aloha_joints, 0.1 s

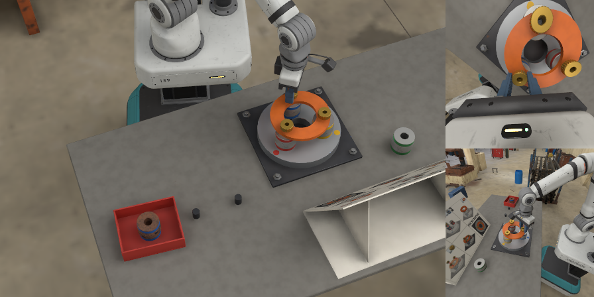R joints -39 12 107 0 60 150, 418 294 103, 0 0 -100, 94 -35 0, 30. Torso joints 354. Camera 1563 77 1559, -56 2 -83, 7 100 -2
[-0.689, 0.218, 1.875, -0.003, 1.049, 2.617, 0.27, 0.354]

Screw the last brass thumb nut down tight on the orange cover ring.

[-0.691, 0.220, 1.874, -0.003, 1.049, 2.723, 0.00, 0.354]
